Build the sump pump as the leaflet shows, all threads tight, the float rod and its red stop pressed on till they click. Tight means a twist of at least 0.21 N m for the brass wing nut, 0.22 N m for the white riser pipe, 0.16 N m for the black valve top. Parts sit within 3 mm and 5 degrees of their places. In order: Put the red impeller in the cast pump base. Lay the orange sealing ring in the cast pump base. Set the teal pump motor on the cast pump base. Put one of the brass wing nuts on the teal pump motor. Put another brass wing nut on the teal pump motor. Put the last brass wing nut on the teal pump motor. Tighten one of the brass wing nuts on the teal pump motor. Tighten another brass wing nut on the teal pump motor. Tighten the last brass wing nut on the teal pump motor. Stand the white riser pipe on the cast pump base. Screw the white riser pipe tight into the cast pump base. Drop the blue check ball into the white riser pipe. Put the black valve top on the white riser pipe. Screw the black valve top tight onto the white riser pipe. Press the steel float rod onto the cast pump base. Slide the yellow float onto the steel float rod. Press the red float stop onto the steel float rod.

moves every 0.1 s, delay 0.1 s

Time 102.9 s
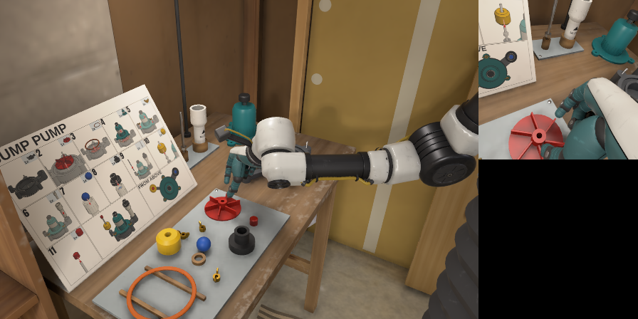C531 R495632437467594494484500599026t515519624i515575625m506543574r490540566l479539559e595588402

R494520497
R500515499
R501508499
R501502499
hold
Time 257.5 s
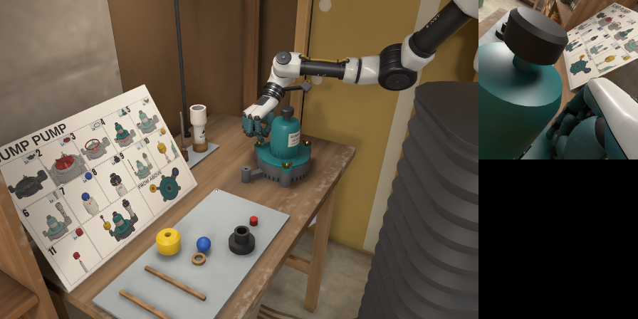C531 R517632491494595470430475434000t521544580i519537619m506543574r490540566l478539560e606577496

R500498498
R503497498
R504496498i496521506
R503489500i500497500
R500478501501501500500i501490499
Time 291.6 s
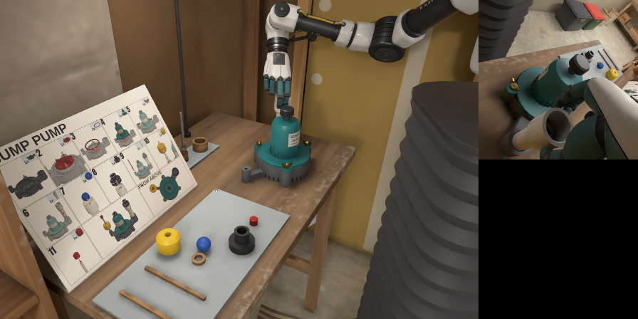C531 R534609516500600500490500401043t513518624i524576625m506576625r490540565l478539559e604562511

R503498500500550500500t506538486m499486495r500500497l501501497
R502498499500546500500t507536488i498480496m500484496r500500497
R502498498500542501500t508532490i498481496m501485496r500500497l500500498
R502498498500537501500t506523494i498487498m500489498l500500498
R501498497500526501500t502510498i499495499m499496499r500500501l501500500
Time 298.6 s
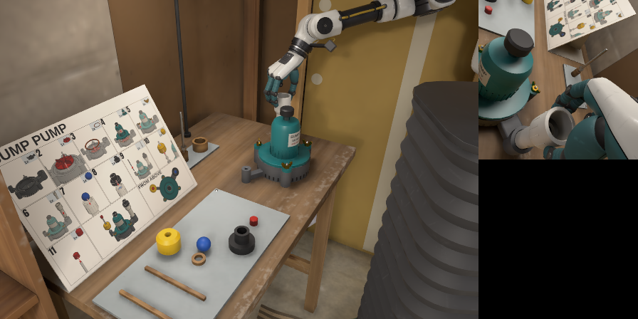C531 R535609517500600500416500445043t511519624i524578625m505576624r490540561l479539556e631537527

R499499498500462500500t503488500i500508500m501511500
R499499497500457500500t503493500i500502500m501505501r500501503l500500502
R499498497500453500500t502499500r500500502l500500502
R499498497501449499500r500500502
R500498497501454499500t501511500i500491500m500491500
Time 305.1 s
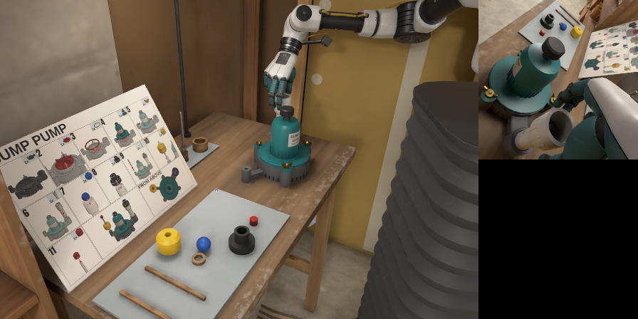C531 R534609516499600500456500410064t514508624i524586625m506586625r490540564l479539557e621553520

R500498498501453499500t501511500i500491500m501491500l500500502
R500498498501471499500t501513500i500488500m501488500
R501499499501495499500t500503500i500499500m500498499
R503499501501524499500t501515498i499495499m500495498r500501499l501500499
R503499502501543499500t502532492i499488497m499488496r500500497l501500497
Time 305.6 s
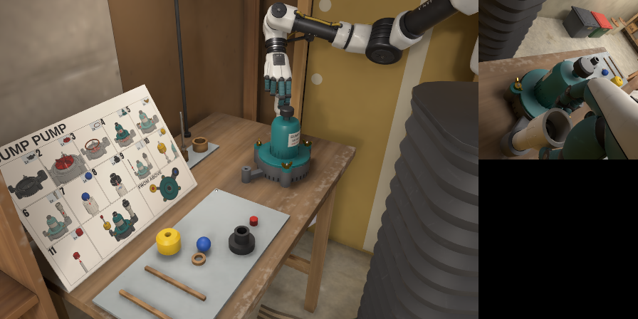C531 R533609515499600500501500400048t515515624i524578626m506577625r490540565l478539560e602563509

R504499502500549500500t505545483i498479495m499480493
R503498500500549500500t506538486i498482496m499486495r500500497l501500497
R502498499500545500500t507537487i498479495m500483495r500500497
R502498498500541500500t507532490i499481496m500485496r500500497l500500498
R501498498500536501500t505522495i499488498m500490498
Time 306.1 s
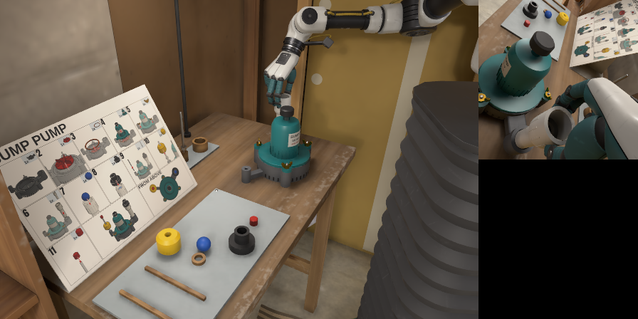C531 R534609517500600500430500428038t511521624i524575625m506573624r491540561l479539555e625549522

R501498497500524501500t502507499i499497500m500497499r500500501l500500501
R501498497500509501500t500499500i499502500m500501500
R501499498500490500500t501498500i499504500m500503500
R500499498501474500500t502495500i500506500m500505500r500500501
R499499497500464500500t503488500i500511500m500511500r500500502l500500502
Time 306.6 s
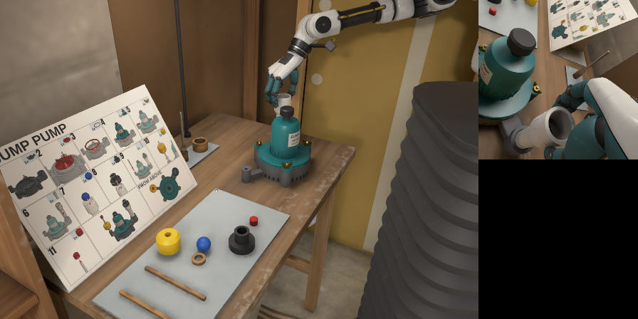C531 R535609517500600500419500441044t511519624i523579625m506576624r491540562l479539556e630538526

R499498498500459500500t503491500i500506500
R499498498500455500500i500501500m500504501r500500502l500500502
R499499498501451499500r500500502l500500502
R499499497501449499500t501506500i501497500m501497500r499501502
R500498497501461499500t501512500i500488500m501488500
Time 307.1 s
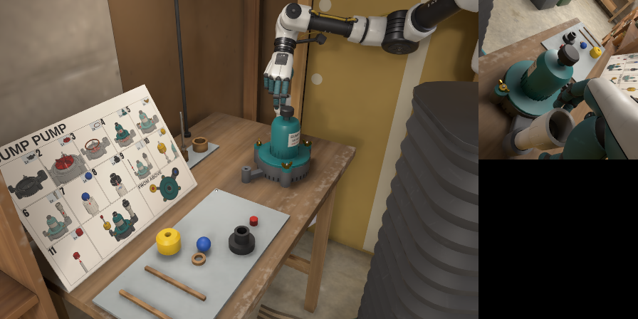C531 R534609516499600500481500402061t514509624i523584625m506585625r491540565l479539559e613559515

Rt501507500i500492500m500491500r500500501
R502499501501511499500t501508500i500497500m500497500r500500499l500500499
R503499502501535499500t501523496i499494499m499494498r500500497l500500498
R504499502500548500500t503539488i498485497m499486495l501500497
R503499500500550500500t506541485i498482496m499485495r500500497
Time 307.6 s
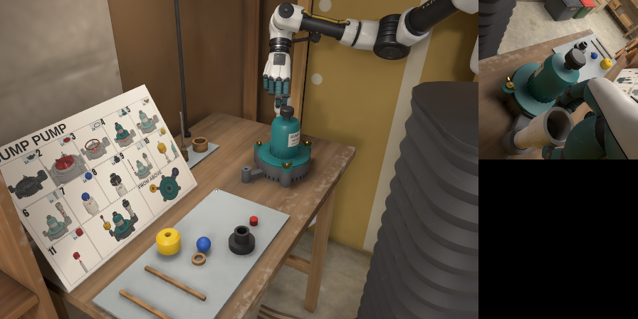C531 R534609516500600501478501402040t512520624i523576625m506574624r490540564l478539558e608561512

R502498499500547500500t507535489i499481496r500500497l501501497
R502498498500543500500t508532490i499480496m501485496
R501498498500540501500t508526493i499485497m501488497r500500498
R501498497500530501500t504513498i499493499m500494499r500500499
R501498496499517501500t499500500i499500500m499500500r500500501l500499501
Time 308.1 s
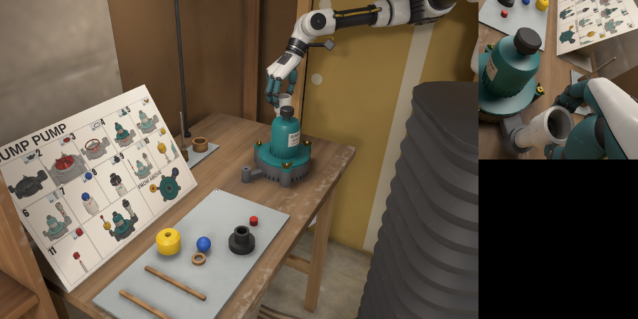C531 R534609517500600501418501443039t511521624i525576625m506573624r490540560l479540554e629543525

R501499497500499500500t500498500i499503500m499502500
R500499498500482500500t501497500i499505500m499504500
R499499498500469500500t503488500i500511500m500511500r500500502l500500502
R499498498500462500500t504489500i500507500m501512500
R499498497500457500500t503493500i500502500m501505500r500500502
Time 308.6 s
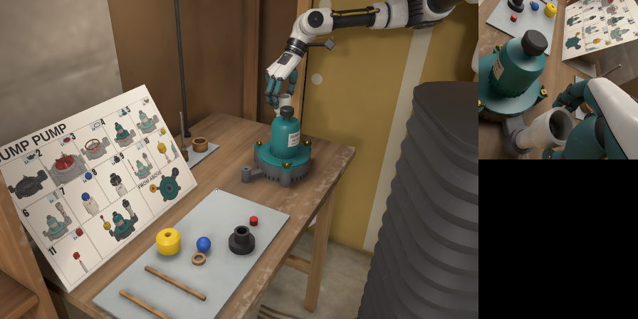C531 R535609516500600500431500427057t511512624i524585626m505582625r490540562l479539556e628545524

R499499497500453500500t502499500r500500502l500500502
R499499497501449500500r500500502
R500498498501452499500t501501500m501499500r500500502
R501498498501470499500l501500501
R501498499501488499500
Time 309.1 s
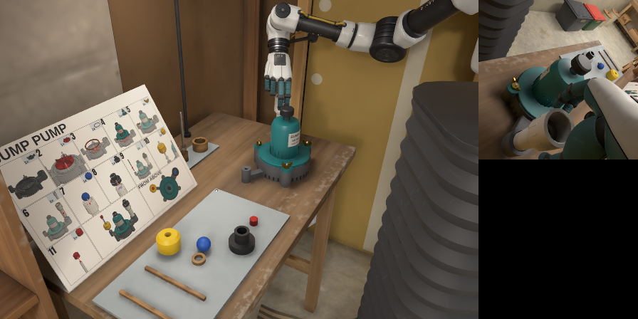C531 R534609515499600499504499400061t514509624i524585626m506585625r490540565l478539559e605563510

hold
Rt501508500i500493500m500493500
Rt501512500i500489500m500488500
Rt500512500i500488500m500488500
Rt500499500i500496500m500496500
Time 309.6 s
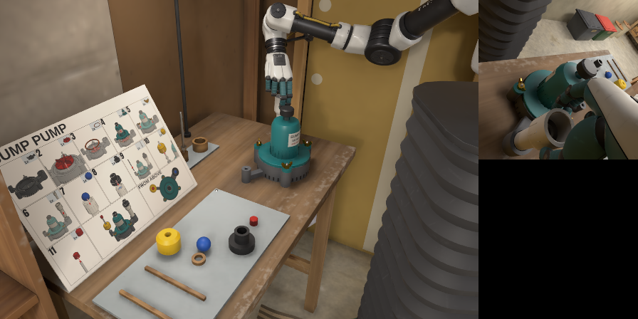C531 R534609516500600500508500400045t515516624i524576626m507575625r490540566l479539559e601564508

Rt501513498i499496499m499498499r500500499l500500499
Rt503532492i498488497m499490496r500500497l500500498
Rt505546482i498480494m499482493l500500497
Ri498480494r500500497
Rt506547481i498475493m500478492r500500497l501501498
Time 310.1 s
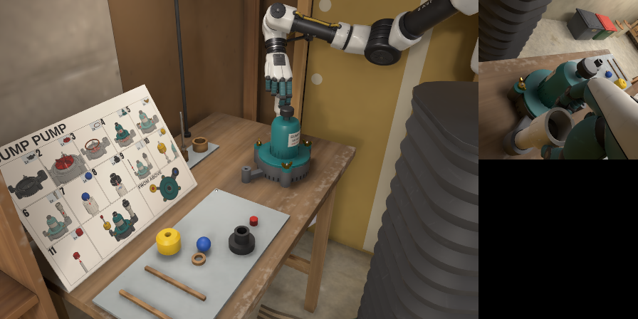C531 R534609516500600500508500400040t514519624i524574625m506573624r490540563l479539557e601564508

Rt506545481r500500497l501501498
Rr500500497l501501498
Rt505545481i497476493m499480492r500500497l500500498
Rt505543483i497478494m499481493r500501497l500500498
Rt504540485i497479494m500483494l500500498
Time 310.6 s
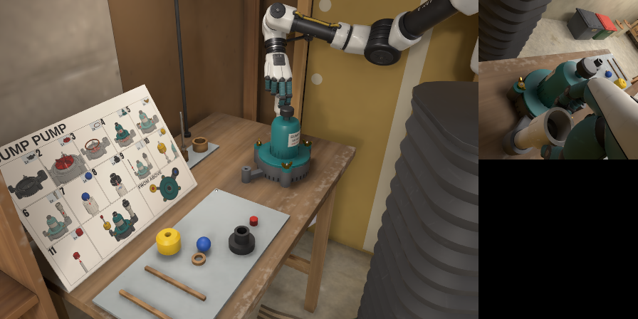C531 R534609516500600501508501400039t515519624i525574625m506572624r491540558l479540553e601564508

R502498498500505500500t504538487i497480495m500484495l500501498
R502499498500513500500t504537487i497481495r499501499
R502499499499520500500t505536488m500485495
R502499499499522500500r499502499l500501499
R501499499500523500500
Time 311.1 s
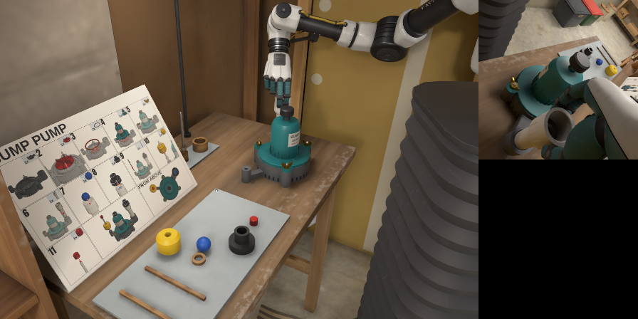C531 R534609516500600500490500401039t514519624i524574625m506573625r490541556l478541551e605562511

R501499498500523500500
R502499498500523500500
R502499498499523500500
R502499499500523500500
R501499499500523501500
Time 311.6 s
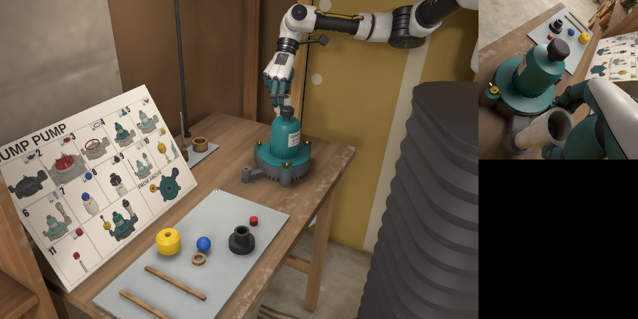C531 R534609516500600500453500412039t513519624i524574625m506573625r490543556l478542551e618556518

R501498498500517501500
R501498498499509500500
Rt507537488m500484495
R501499498500501500500
hold
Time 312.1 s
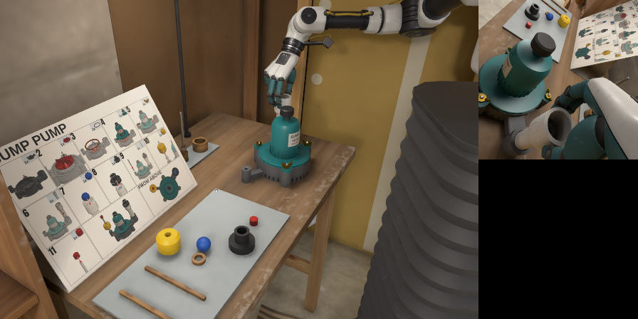C531 R534609517500600500437500422039t514519624i524574625m506573625r490543556l478542551e624550522

hold
R502499498500510500500
R502499499500520500500
R502499499500525500500
R502499498500524500500
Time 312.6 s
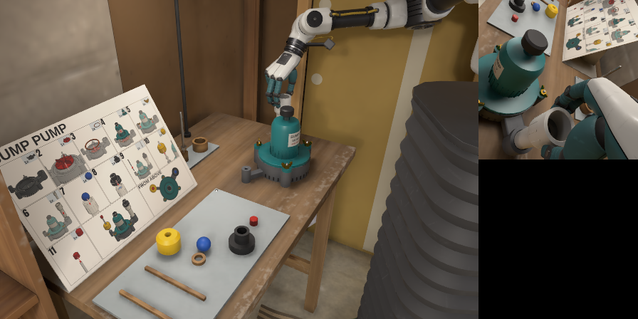C531 R534609517500600501425500434039t514519624i524574625m506573625r490543556l478542551e628545524

R502499498500516500500
hold
hold
hold
R501499497500502500500t503520496i498490498m500491497
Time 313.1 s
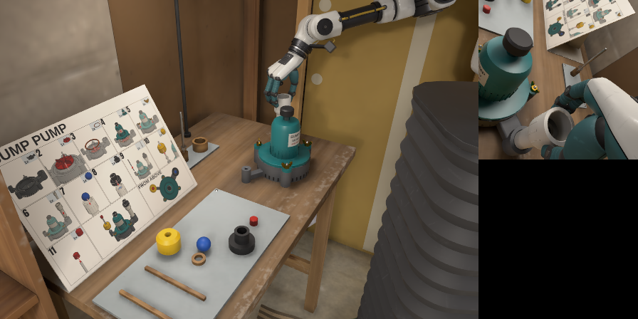C531 R534609517500600501414500449039t514519624i524574625m506573625r490543556l478542551e631538527

R501499498500501500500t499500500i500499500m500499500
R501499498500489500500t500498500i500502500m500502500
R501499499500475499500t501497500i500504500m500504500
R500499498500466499500t501490500i500510500m500510500r500499502l500499501
R499499497500460500500i500512500m500512500r501497503l501498505
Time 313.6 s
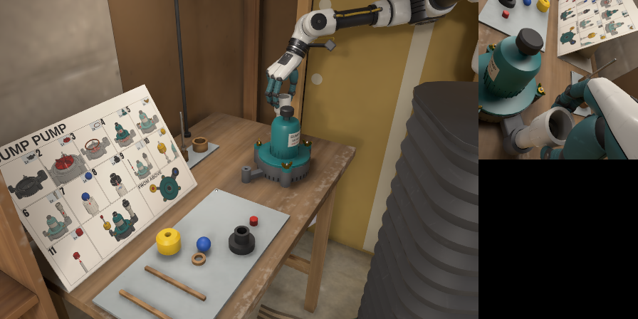C531 R535609517500600501426500433047t514516624i524578625m506577625r490543556l478542551e629543525

R499498497500455500500t500494500i500505500m500506500r500498506l500499504
R499498497500451500500t500499500i500499500r500499504l501498504
R499498497500449499500l500499504
R500498497500458499500m500499500r500500502l501499504
R500498497500477499500t500501500r500500502l500500502
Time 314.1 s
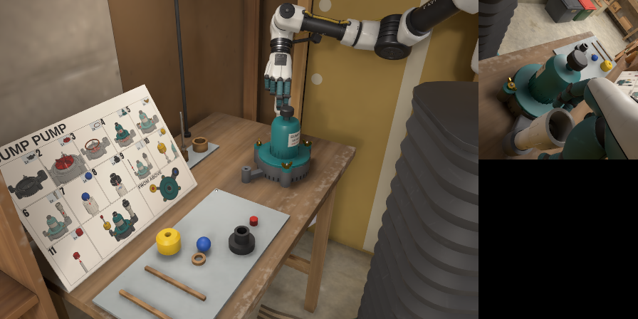C531 R534610516499600499496499400062t515508624i524585626m506585625r490540562l478539557e608562512

R502498500501493499500r500500502l500500502
R502498500r500500502
Rt500511500i500489500m500488500r500500502
Rt500512500r500500502l501500500
Rt500511500i500488500m500488500
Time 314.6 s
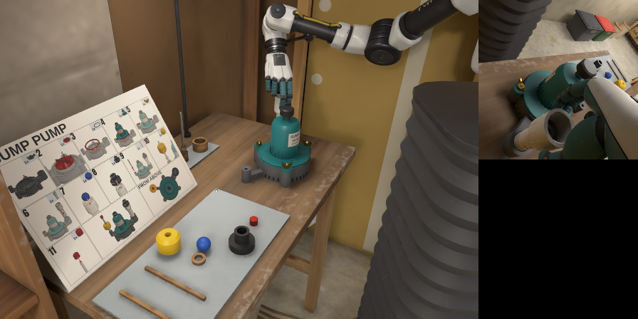C531 R534609516500600500509500400049t515515625i524578626m506578626r490540565l478539560e601564508

Rt500497500m500495500
Rt501507499i499495499m500497499
Rt502527494i498488497m500489496r500501498l500500498
Rt504544485i497480494m499482492r500500497
Rt506547481i497477492m499480491r500500497l501500497
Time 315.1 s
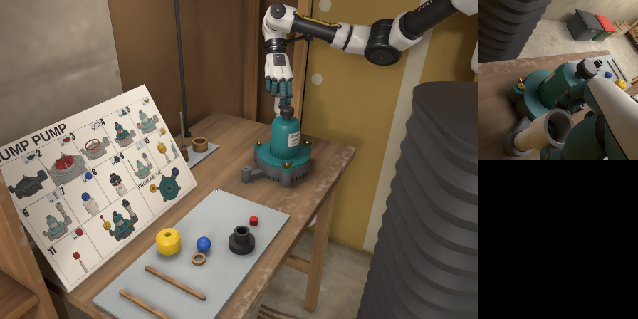C531 R534609516500600500508500400040t514517624i524572626m506571625r490540565l479539559e601564508

Rt506548481i497474492m499477491r500500497
Rr500500497l501501497
Rt506545481i497475492r500500497
Rt505541484i497478493m500480492r500500497l500500498
Rt505537488i497480495m500483494r500501497l500500498
R501498499500501500500t504532491i498483496m500485495l500500498
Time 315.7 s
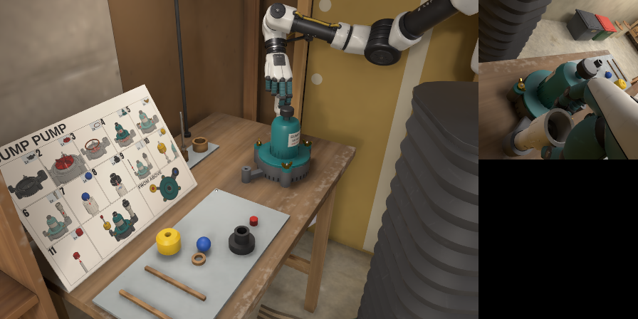C531 R534609516500600500508500400039t514518624i524572626m506571625r490540560l479540554e601564508

R501498499500508500500t504530492m500486495r500501498l500501498
R501499499500515500500t504529493i498484496m500487496
R501499500500520500500t504528493i498485496r499501499l500501499
R501498500500520500500r499501499l500501499
R501498500500520500500t504531492i497484496m500486495
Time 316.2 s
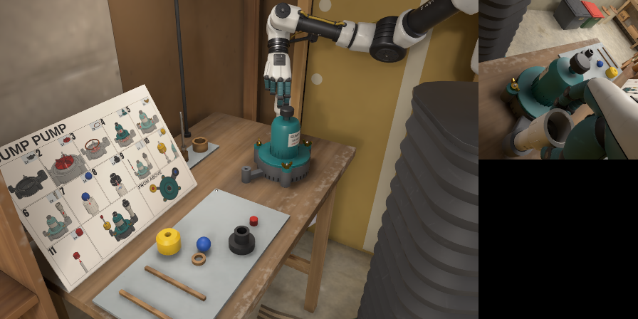C531 R534609516500600500492500400039t514517624i525572626m506571625r490541557l479541552e606562511

R501498499501519500500t505534490i497482495m499484494r500501499
R501498499501513500500t505536489i497481495
Rt505537489m499483494
Rt505537488r500501500
hold
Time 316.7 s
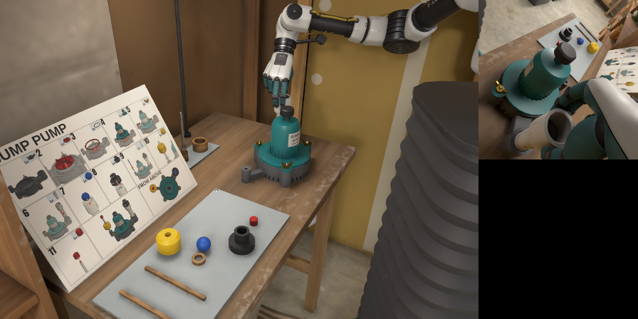C531 R534609516500600500467500405039t514518624i524572626m505571625r490543556l478541551e614559516

hold
R501498500500510501500t505536489m500484494
R501498500500520500500
R502498500500525500500t504535490
R502499500500524500500
R502498499500516500500t504534490i498482495m500485495
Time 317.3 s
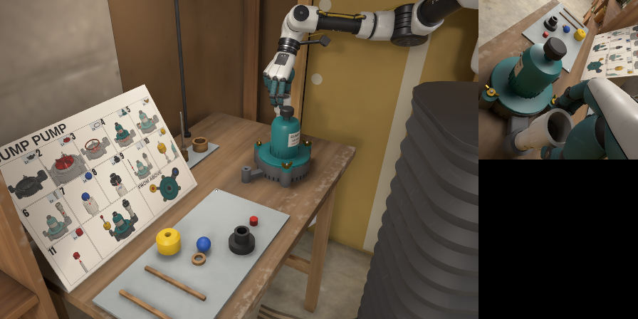C531 R534609516500600500449500414039t514518624i524572626m505571625r490543556l478541551e621554519

R501498499
Rt506533490
R501498499501501500500
hold
hold
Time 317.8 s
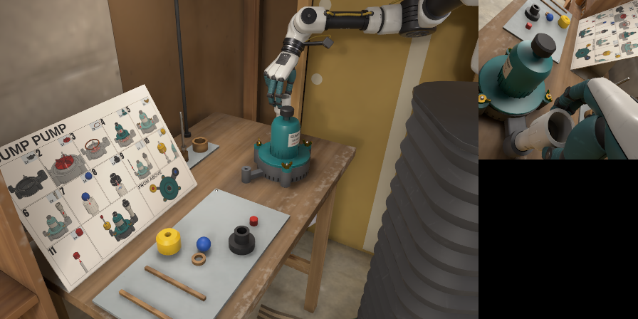C531 R534609516500600500437500422039t513518624i524572626m505571625r490543556l478541551e625550522

R501499499500500500500t507532491
hold
hold
R501499500500510500500
R502499500500520500500
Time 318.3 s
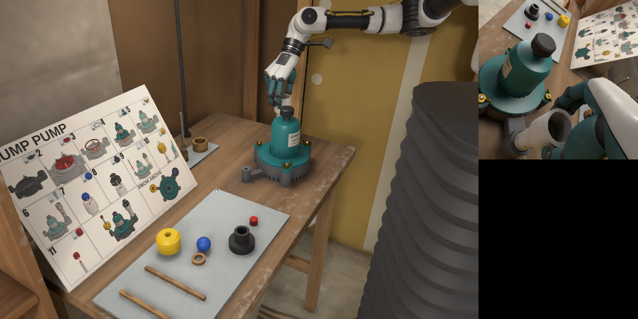C531 R534609516500600500437500422039t513518624i524572626m505571625r490543556l478541551e625550522

R502498500501525500500
R502498500501524500500
R501498500500516500500
hold
Rt511532491m500483494
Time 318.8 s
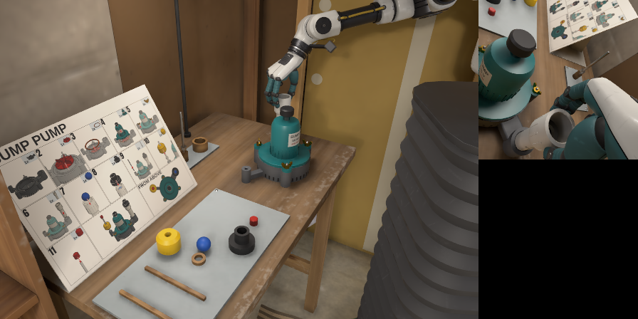C531 R534609516499600500415500447039t510518624i524572626m506572626r490543556l478541551e631538526

hold
Rt511531491
R501498499501503500500t506516497i498491498m500491497
R501498499501504500500t499500500i500499500m499500500
R501499500501497499500t500498500i500502500m499502500
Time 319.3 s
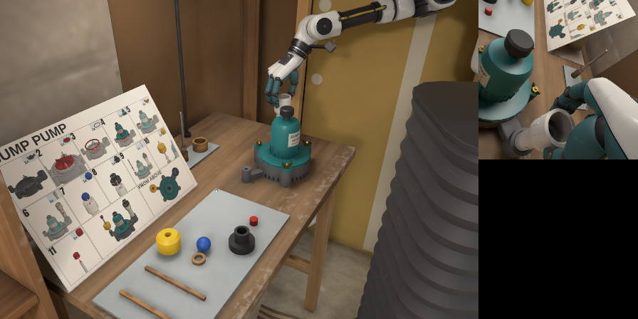C531 R534609516499600500415499448040t511518624i525572626m506572626r490543556l478541551e631538527

R501499501501483499500t501496500i500504500m499503500
R500499500500471499500t502491500i499509500m500509500r500499502l500499501
R499499498500463500500t503491500i499511499m501512499r500500504l501497503
R498498497500457500500t503495500i499509499m501508499r500499504l501498505
R499498496500452500500t503499500i499502499m500502499r500497504
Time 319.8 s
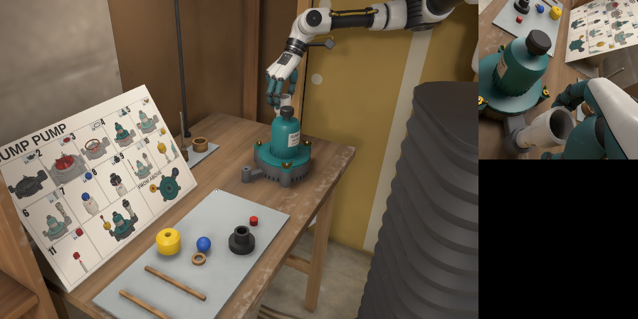C531 R535610517500600501435500424059t512509624i524583626m506583626r490543558l478540552e626549522

R499498496500450499500t502501500i500499500m500499500r500497504l500500502
R499498496500450499500r500499505l500500502
R499497497500467499500i500499500
Ri500499500m500499500l500500502
R502498500501498499500
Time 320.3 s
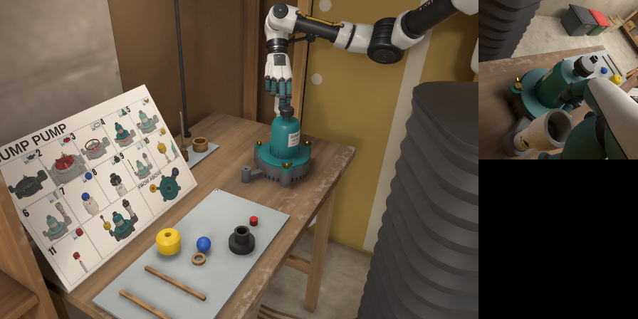C531 R534609515499600499506499400061t515509624i524585625m506585625r490540565l479539557e602564509

Rt500507500i500494500m500494500l500500502
Rt500513500i500487500m500488500
Rt500512500i500487500m500488500
Rt500503500i500493500
Rt501511499i499498500m500499499r500500499l501500499
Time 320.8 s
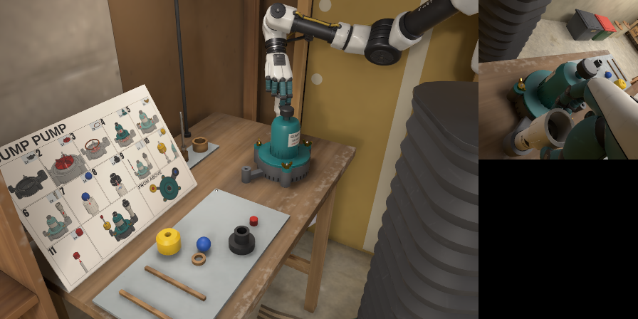C531 R534609516500600500508500400043t515516624i524574625m506574625r490540566l478539559e601564508

Rt503530492i498489497m500491496r500500497l501500497
Rt505546483i498481495m499483493
Ri498480494r500500497l501500497
Rt506547481i497475493m499478492r500500497
Rr500500497l501501498
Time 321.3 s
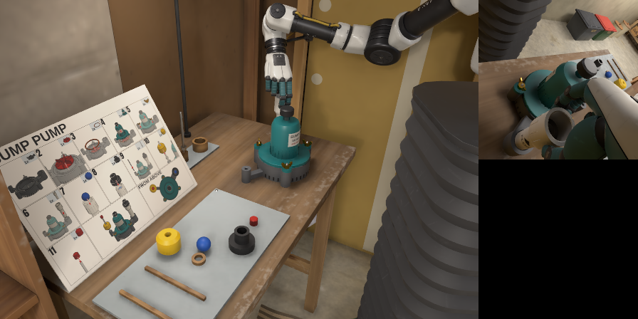C531 R534609516500600500508500400039t514519624i524574625m506573624r490540563l479539556e601564508

Rr500500497l500500498
Rt507545481i498477493m500480492l500500498
Rt507543484i498479494m500482494r500501497l500500498
Rt506541485i497480494m500483494l500501498
R501499498500504500500t505538487i497481495m500484495
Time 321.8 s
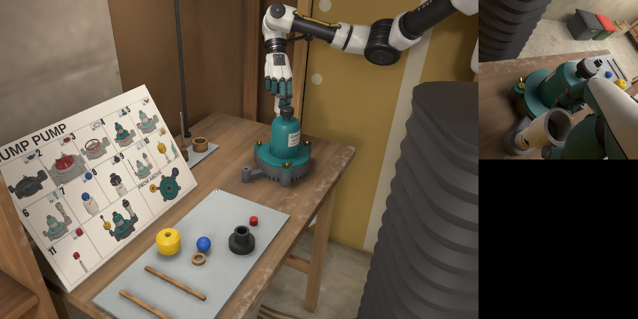C531 R534609516500600500508500400039t514519624i524573625m506572625r490541558l479540553e600564508

R501499498500511500500t505537488i498482495m500485495r499501499l500501499
R501499499500518500500t506536488m499485495l500501499
R500499499500521500500t507535489i497483496r500501499
R500499499500521501500t510534490r500501499l500501500
R500498499500521501500t513533490i496484496r500502499l500501500
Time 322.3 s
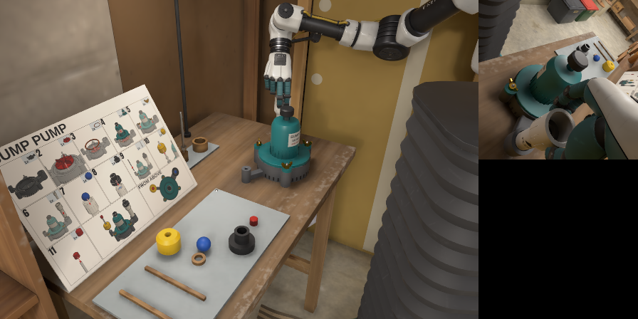C531 R534609516501600500485500401039t508519624i525573625m506573625r490542556l478541551e607562512

R499498499500517501500m500485495
R499498499500510500500t514532490
Rt515532490
Rt515533490
Rt516534490
R499498499500503500500
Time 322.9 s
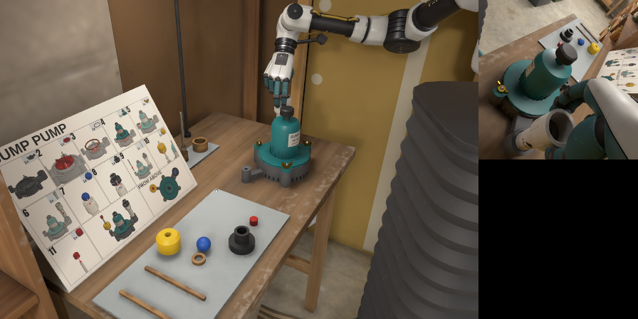C531 R535609516500600500468500405039t509519624i525572625m507573625r490543556l478542551e614558516

R499499499500511500500t516535489i496483496
R499499499500520500500
R500498499500526501500t518535489
R500499500500526500500t521534489i495483495m498485495
R502498499500518500500
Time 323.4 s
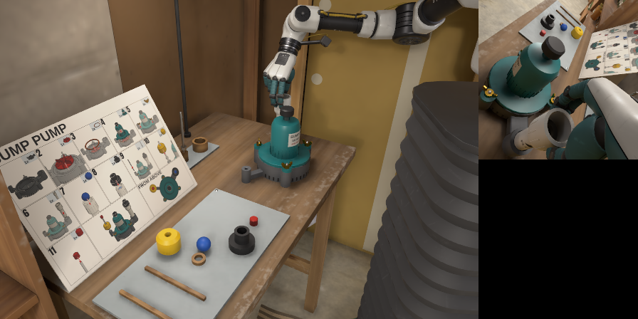C531 R534609516500600500446500416037t507520624i525573625m507572625r490543556l478542551e620554519

R502498498t523531490m499487496
Rt522530491m500490497
hold
Rt522529492i496483496
Rt512515498i497491499m500495499
Rt501500500i500499500m500499500
Rt500498500i500502500m500502500
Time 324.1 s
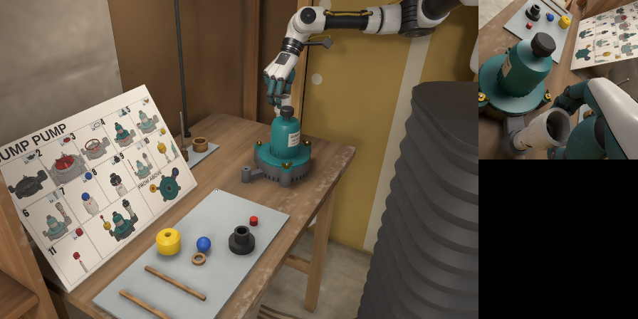C531 R534609516499600500438499421037t506520624i525573626m505571625r490543556l478542551e624550522

Rt501496500i500504500m500504500
Rt504490500i500510500m500510500r500499502l500499501
Rt508485500i499513500m501517500r500498505l501498505
Rt507490501i499508500m501511500r500499504l500499503
Rt505497501m501504500r500497504l501498503
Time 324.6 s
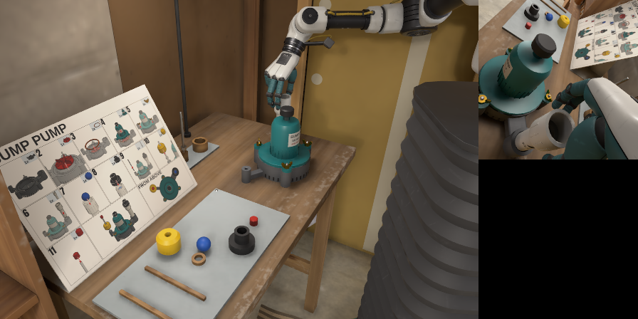C531 R535609516500600500437500423064t511507624i525586626m506586625r490542559l478540554e625549522

Rt502502500r500498504l501498503
Rt501502500
R500492499t501501500r500500502
R500479499r500500502l500500502
R498469499500503500500t501504500i499499500m500498500r500501502l500501502
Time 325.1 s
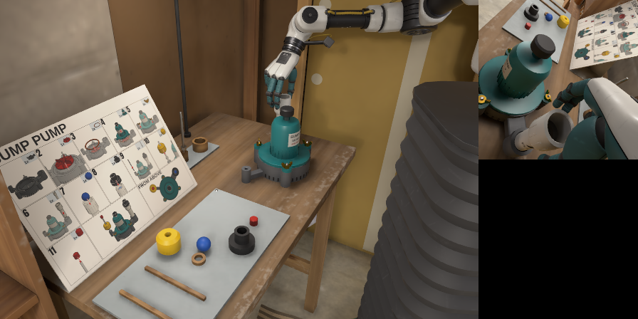C531 R534608516500600500437500423065t515507624i524586626m506587625r490540564l479538558e625549522

R495465498499508499500t501508500i499497500m500496500r500501500l500501500
R492472497499513499500t500504500i500499500m500498500r500500501l500501501
R489482496498517499500t500499500i500499500l500500501
R487491496498519499500t500498500i500498500m500499500
R487495497498519499500t500499500
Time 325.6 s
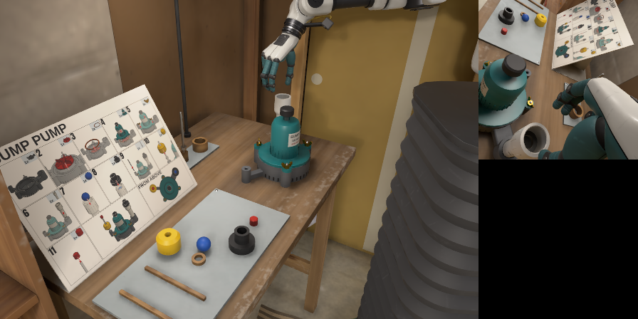C531 R531596515501600498423499436058t515511624i524585626m506584625r490540566l479539560e626534528

R487496497498519499500t500502500i500500499
R487497496498519499500t500509500i500498500m500496500r500500498l500500499
R487497496497519499500t500503500m500498500r500501500l501500500
R487497496497519499500t500509499i500494500m500494499r500501498l500500498
R487497496498519500500t500498500i500498500m500499500r500500501l500500501
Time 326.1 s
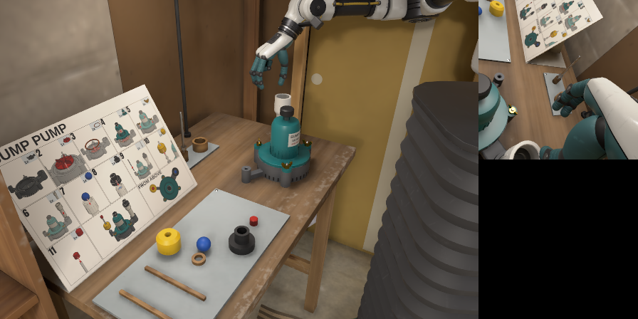C531 R525594514502600493407499464050t515516624i523581626m506580625r490540565l479539559e626541526

R488498496498520500500l500500501
R488498496498520500500t500496500i501500500m500501500
R487499496498520500500i500499500
R487500496498519500500t500503500m500499500
R487500495497519500500t500508500i499497500m500497500r500500498l500500498
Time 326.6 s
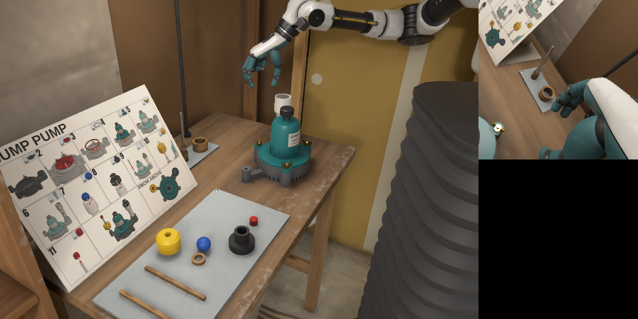C531 R518594513499599489400499498049t515515624i524579625m506579625r490540566l479539560e623555519

R488500496497519500500t500503500i500498500m500499500r499500500l500500499
R488501496498519500500t500498500i500499500m500499500
R488503496498519500500r500500501l500500501
R487504495498520500500t500498500
R488504495498519501500
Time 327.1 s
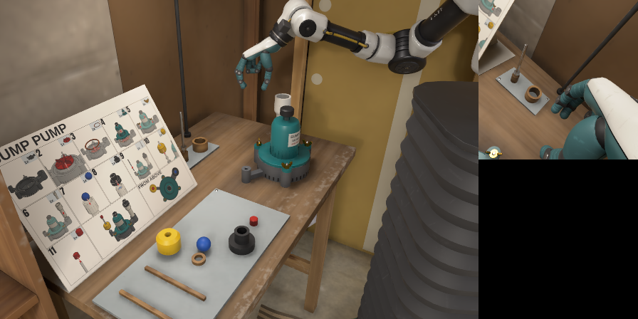C531 R512595511494599484405499531045t515517624i523577625m506577625r490540566l478539559e616570507

R488505495498519501500
R489507495498519501500
R488507495499519501500
R490506495499517501500
R491505495499515501500
